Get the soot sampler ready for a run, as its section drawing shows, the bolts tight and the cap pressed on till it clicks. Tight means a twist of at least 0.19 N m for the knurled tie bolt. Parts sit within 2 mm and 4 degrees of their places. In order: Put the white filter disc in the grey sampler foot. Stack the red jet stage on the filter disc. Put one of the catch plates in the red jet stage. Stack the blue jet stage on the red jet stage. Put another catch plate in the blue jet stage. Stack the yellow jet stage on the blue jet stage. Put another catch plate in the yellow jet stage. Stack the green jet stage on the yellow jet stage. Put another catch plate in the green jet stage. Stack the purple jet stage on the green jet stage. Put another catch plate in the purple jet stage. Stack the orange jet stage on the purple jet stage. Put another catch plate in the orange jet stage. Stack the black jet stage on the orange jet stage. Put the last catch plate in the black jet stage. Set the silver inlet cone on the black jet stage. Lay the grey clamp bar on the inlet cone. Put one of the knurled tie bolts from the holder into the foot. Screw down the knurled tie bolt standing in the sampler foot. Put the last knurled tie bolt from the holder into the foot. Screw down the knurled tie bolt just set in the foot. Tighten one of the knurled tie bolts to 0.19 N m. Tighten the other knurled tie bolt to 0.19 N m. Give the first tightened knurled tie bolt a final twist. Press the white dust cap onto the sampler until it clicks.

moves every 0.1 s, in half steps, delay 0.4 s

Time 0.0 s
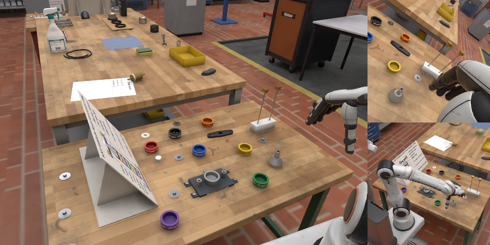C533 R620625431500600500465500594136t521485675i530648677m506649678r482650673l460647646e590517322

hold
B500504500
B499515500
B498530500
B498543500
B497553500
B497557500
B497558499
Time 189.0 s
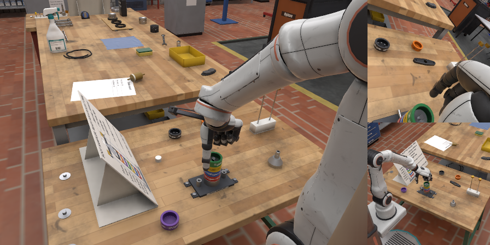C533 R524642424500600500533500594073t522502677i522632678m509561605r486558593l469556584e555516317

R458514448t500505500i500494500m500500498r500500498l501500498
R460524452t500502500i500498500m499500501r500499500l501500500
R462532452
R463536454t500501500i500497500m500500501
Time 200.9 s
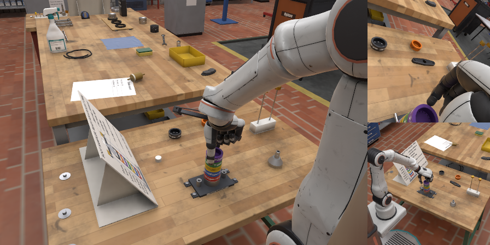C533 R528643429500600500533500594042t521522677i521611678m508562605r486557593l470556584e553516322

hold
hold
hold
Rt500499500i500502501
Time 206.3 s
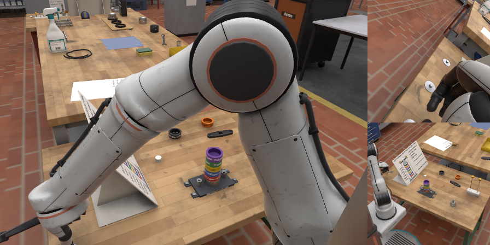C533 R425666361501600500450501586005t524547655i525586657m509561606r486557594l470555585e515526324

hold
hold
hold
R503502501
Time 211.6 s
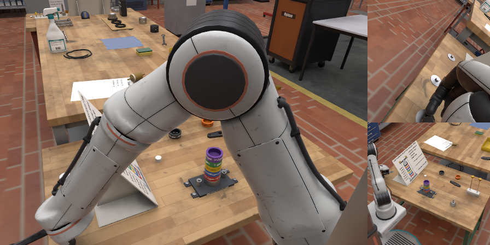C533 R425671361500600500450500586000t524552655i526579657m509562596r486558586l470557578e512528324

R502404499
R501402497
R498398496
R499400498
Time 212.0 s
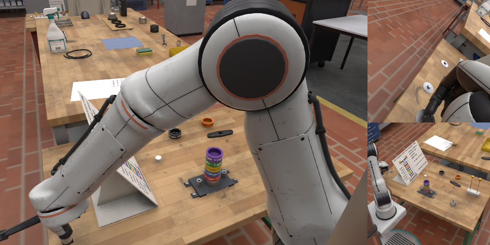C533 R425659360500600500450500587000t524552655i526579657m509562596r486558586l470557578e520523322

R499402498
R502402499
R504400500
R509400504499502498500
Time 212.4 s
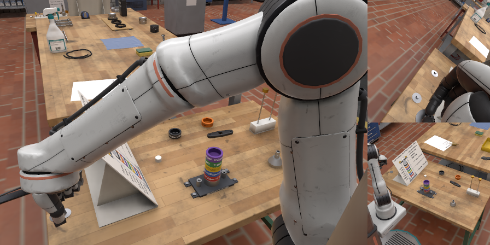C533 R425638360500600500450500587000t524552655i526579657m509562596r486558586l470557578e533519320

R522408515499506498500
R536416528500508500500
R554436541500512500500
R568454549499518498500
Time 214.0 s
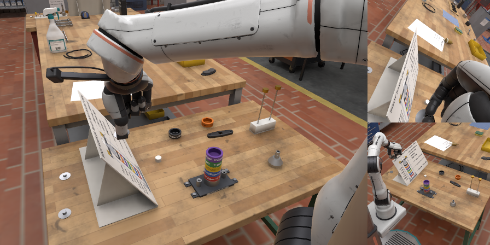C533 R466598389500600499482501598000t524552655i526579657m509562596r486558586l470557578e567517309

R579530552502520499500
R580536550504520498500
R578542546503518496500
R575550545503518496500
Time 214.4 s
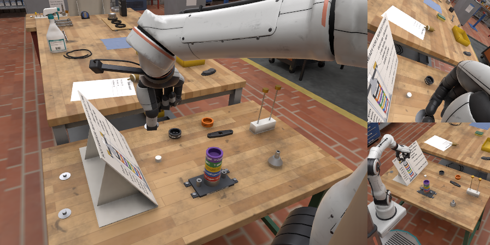C533 R483600401500600499497501600000t524552655i526579657m509562596r486558586l470557578e568517305

R572556543504518498500
R572556540504518498500
R571556538504516498500
R567558538504516498500
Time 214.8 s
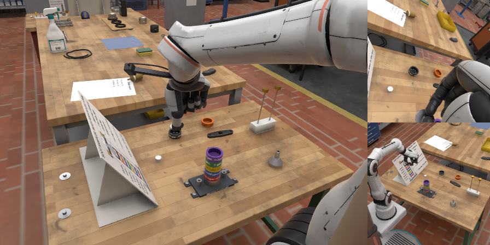C533 R499607412499600499510502599000t524552655i526578657m509562596r486558586l470557578e566517303

R564560538502516499500
R560560533502514499500
R548558526503510496500
R535554517504508498500
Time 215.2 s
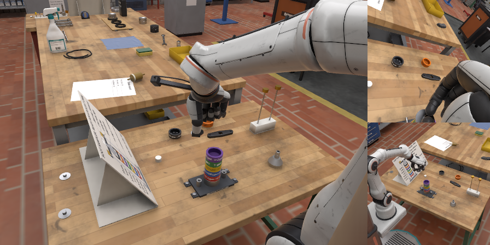C533 R514619421500600499522501597000t524552655i526578657m509562596r486558586l470557578e561516306

R521548509504506498500
R510540501
R503526501
R502516499
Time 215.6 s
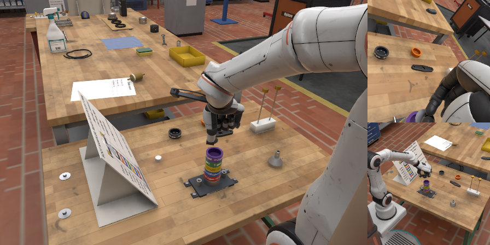C533 R526632428500600498531502595000t524552655i526578657m509562596r486558586l470557578e556516314

hold
hold
hold
R500504500
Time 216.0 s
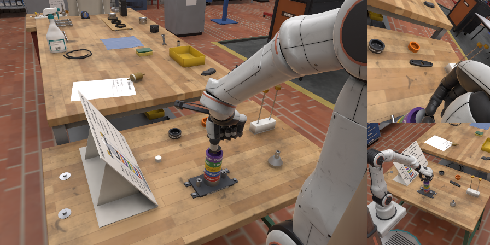C533 R529641430500600499534501594000t524552655i526578657m509562596r486558586l470557578e554516320

R502508499
R502510499
R502510499
R500510500
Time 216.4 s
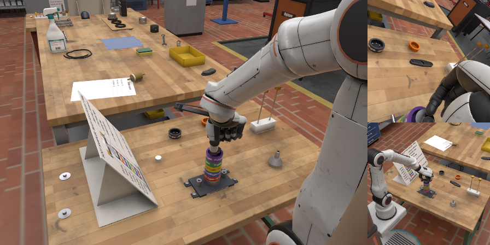C533 R529642430500600500534500594000t524552655i526578657m509562596r486558586l470557578e554516320

R501510497
R502506499
R502504499
R500502500
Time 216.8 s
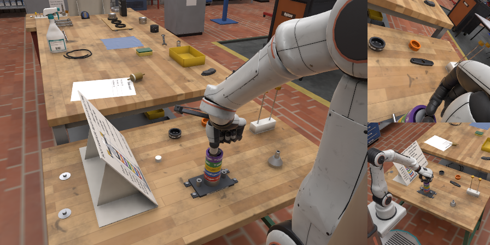C533 R529644430500600500534500594000t524552655i526578657m509562596r486558586l470557578e553516322

R500502500
R502502499
hold
hold
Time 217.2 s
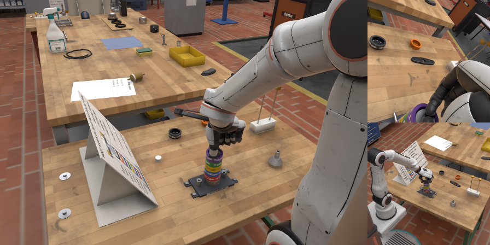C533 R529646430500600500534500594000t524552655i526578657m509562596r486558586l470557578e553516323

hold
Rt500501500i500499499
Rt501500500i500499500
Rt500499500i500501500
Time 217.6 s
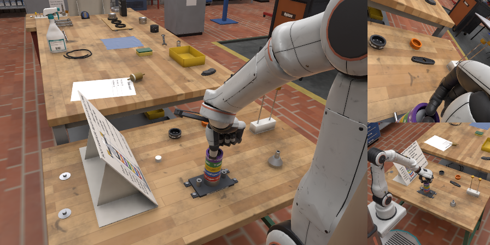C533 R529646429500600500534500594000t524552655i526578657m509562596r486558586l470557578e553516324

Rt500498500i500502500
Ri500505500m500500503r500500502l500499502
Rm500499505r500500503
Rm500500507l500500502
Ri499501500m500500503r500500503l500500502
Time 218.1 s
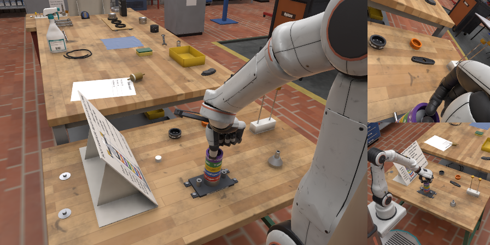C533 R529646429500600500534500594000t525552655i526578657m509562596r486558586l470557578e553516323

Rm500500503r500500503l500500502
Rl500500502
Rr500499502l501500502
hold
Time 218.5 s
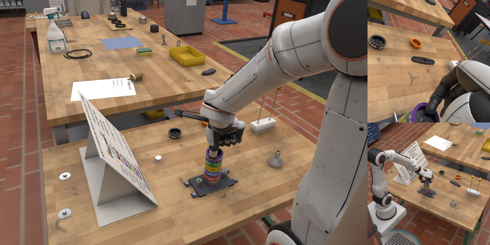C533 R529646429500600500534500594000t524551655i526582656m509561601r486558589l470556580e553516323

hold
R500496500
R500490500i499501501
R500482500
R500474500i500499500
R500468500m499501501r500500501l500499501
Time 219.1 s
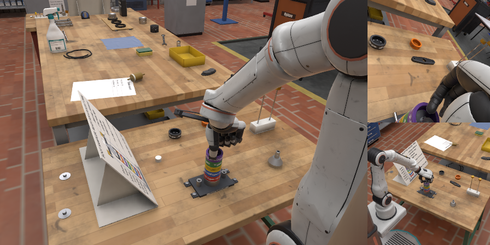C533 R529646429500600500534500594000t524550655i526583656m509561604r486557593l470556584e553516323

R502466499
R502472499
R500480500m500500501
hold
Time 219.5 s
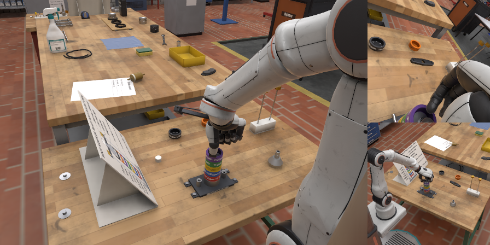C533 R529643430501600500534500594001t524550655i525584657m509561604r486557593l470556584e553516321

hold
hold
Rt500499501i499502502
Rt500489511i497515514
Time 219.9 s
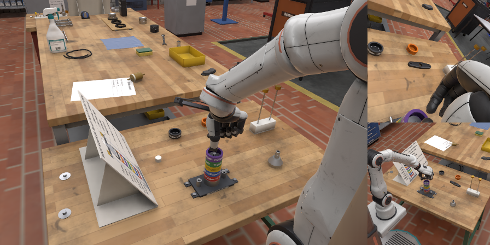C533 R529637430500600500534500594001t524550655i525583657m509562605r486557594l470555585e555516317

Rt499466522i495539522
Rt500448520i495555516
Rt500448509i499546504
Rt498468499
Ri502509498
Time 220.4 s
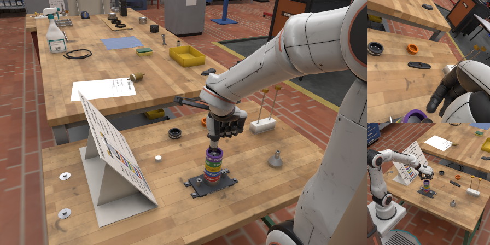C533 R529637430500600500534500594005t524548658i524587662m509562605r486557594l470555585e555516317

Rt498495498
Rt499497499
hold
hold
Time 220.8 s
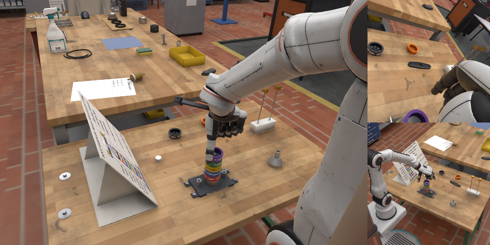C533 R529637430500600500534500594093t524489677i521645677m509562605r486557594l470555585e555516317

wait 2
R501498506t500506501i500499500
R502498515500498500500t500513502i500494502
R502496533500496500500t500517502i500489502
R502496549500496500500t500514500i500485501
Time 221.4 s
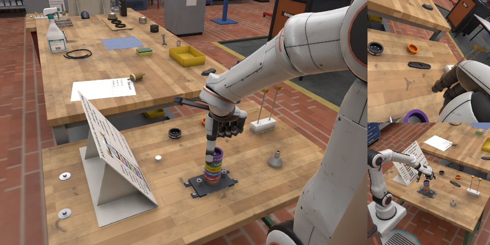C533 R529637430500600500534500594100t521484675i522648676m509562605r486557594l470555585e555516317

R501492568500494500500t500511500i500488500
R502492581500492500500t500511499i500491499
R502490590501492502500t500513500i500489500
R502490595503492501500t500513500i500488500
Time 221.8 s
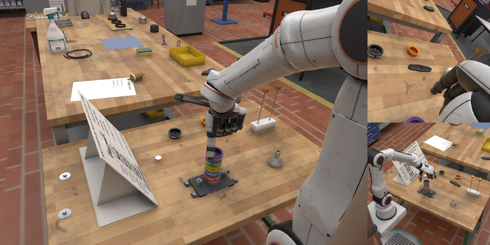C533 R529636435500600500532500595080t521499677i522639679m509562605r486557594l470555585e554516320

R502494595504492500500t500505500i500487500
R502502595504492500500t500503500i500495500
R503512592503492501500t500502500i500495500
R503518592503494501500t500504500i500497500m500500499
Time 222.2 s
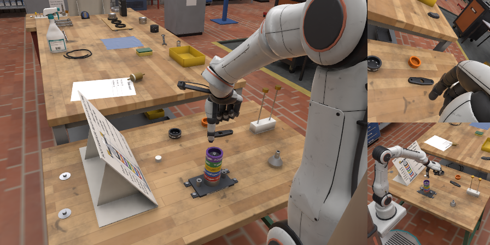C533 R529635453500600498527502596058t521513676i522624678m509562605r486557594l470555585e551518333

R503526588504494500500t500501500i500498500m500501500
R504532587504494500500t500503500i500496500m500500499
R505536584504494500500t500499500i499500500m500500501
R505536584504494500500
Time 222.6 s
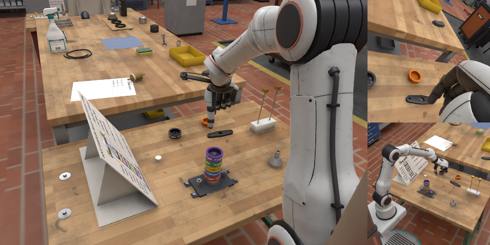C533 R529637473500600498521502598048t521519676i522614678m509562605r486557594l470555585e548523350

R504536582503494501500t500499500i500502500
R503538585503494501500
R503538585504494500500
R502538583
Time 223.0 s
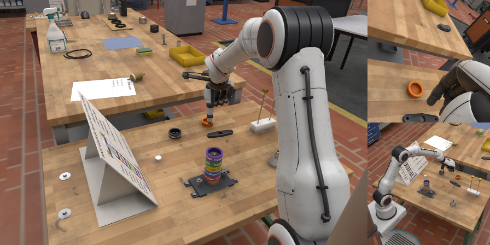C533 R530644492501600498516502599045t522520676i521612678m509562605r486557594l470555585e546532367

R503540580505496502500
R503544571505494502500
R503546551
R500544530
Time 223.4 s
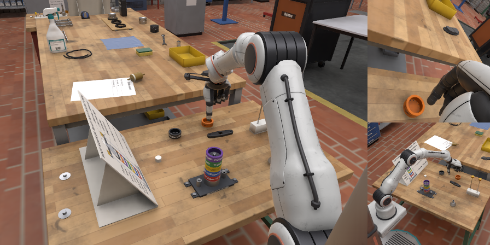C533 R530653510501600498511502599046t522520676i521613678m509562606r486557594l470555585e546547383

R500532512504500500500
R501520502
R501508497
hold
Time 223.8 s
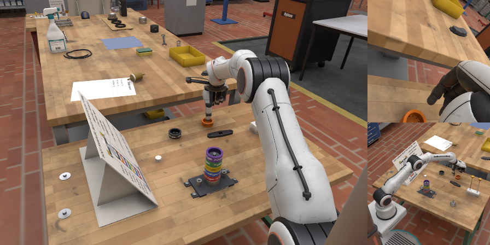C533 R531663524500600498508502600046t522520676i521613678m509562606r486557594l470555585e546564394

hold
hold
hold
hold
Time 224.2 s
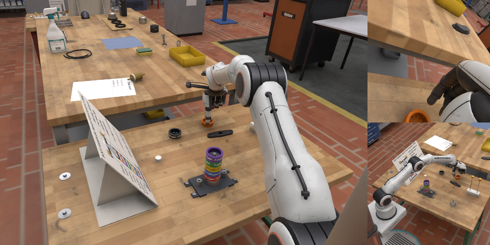C533 R531667525501600499508500600046t522520676i521613678m509562606r486557594l470555585e546567396

R499496498
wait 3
R501506497
R501512497
R501520497
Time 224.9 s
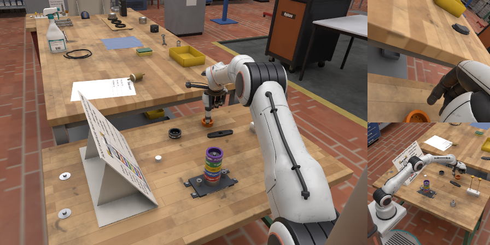C533 R531667525501600500508500600046t522520676i521613678m509562606r486557594l470555585e546567396

R502520499
R501522497
R501520497
R499516498
R500510500
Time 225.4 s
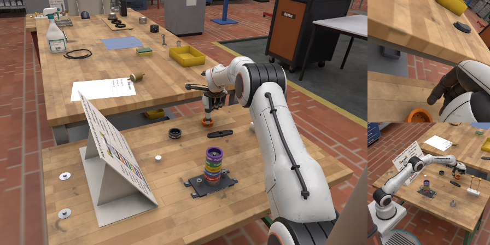C533 R531670525501600500508500600046t522520676i521613678m509562606r486557594l470555585e546568396

hold
hold
hold
R501498497t500506500i500495500
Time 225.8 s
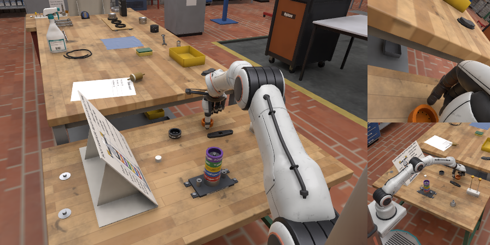C533 R531674525501600500508500600046t522520676i521613678m509562606r486557594l470555585e546571397

hold
Ri500495500
Rt500504500i500495500
Rt500504500i500495500
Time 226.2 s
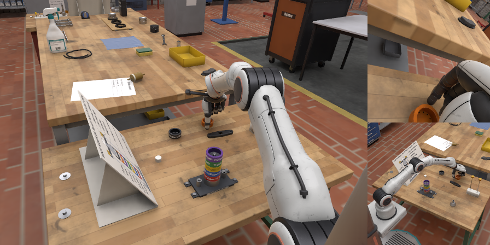C533 R531675525501600500508500600046t522520676i521613678m509562606r486557594l470555585e546571398

Rt500504500i500495500
Rt500504500i500495500
Rt500501500i500499500
Rt500505499i500495499m500500498r500500499l500501499
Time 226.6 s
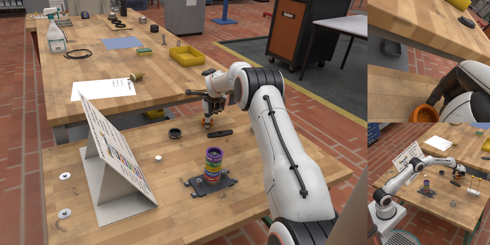C533 R531675525501600500508500600036t522526677i522606678m509562606r486557594l470555585e546571398

Rt501510498i501490498m500499495r500500496l501500496
Rt501512498i501487498l501501496
Rm500500495r500500496l501501496
Rt500512498i501487498m500500495r500500496l501501496
Rr500500496
Rm500500496r500501496l500501497
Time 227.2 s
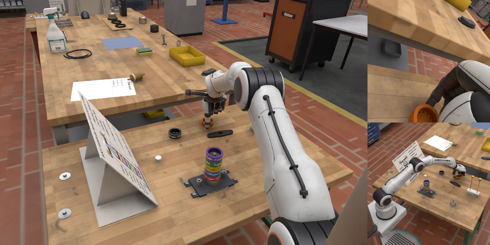C533 R531675525501600500508500600032t522529676i522603678m509561602r486557591l470555582e546571398

Rm500500496r500501496l500501497
hold
R501494497m500500496r499501496l500501497
R500488496
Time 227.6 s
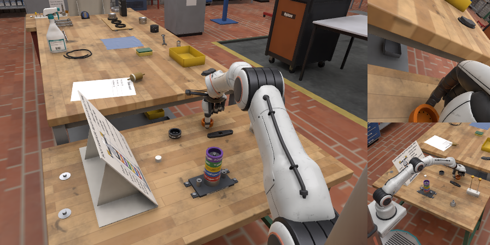C533 R531675525501600500508500600031t522529676i521603678m509561597r486557586l471557578e546571398

R499474494t501513498m500501497r499502498l500501498
R498460492
R499448487m500502498r500502499l500501499
R498436480
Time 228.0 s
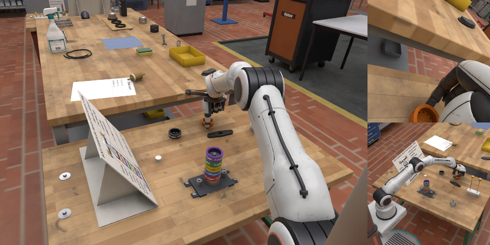C533 R531675525501600500508500600031t521529676i521603678m509561592r486558582l470558574e546571397

R497430465500502500500r500502498
R498432446498504501500
R498442430498504501500
R498454421497506499500
